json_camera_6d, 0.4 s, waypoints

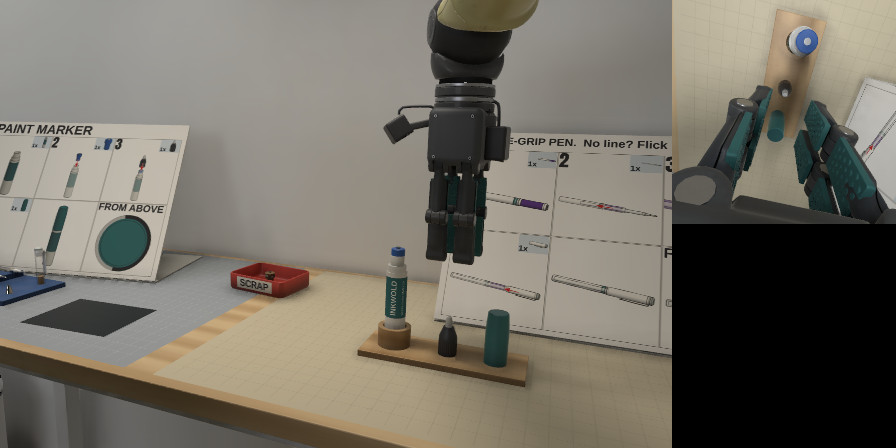R 135 20 604, -2 98 18, 45 -15 88, 34. Camera 269, 2 -98 -18
{"arm": {"position": [0.135, 0.020, 0.604], "rotation": [-0.895, -0.097, 0.436, 0.446, -0.147, 0.883], "gripper": 0.034}}

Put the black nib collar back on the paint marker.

{"arm": {"position": [0.132, 0.121, 0.623], "rotation": [-0.924, -0.086, 0.372, 0.381, -0.154, 0.912], "gripper": 0.034}}
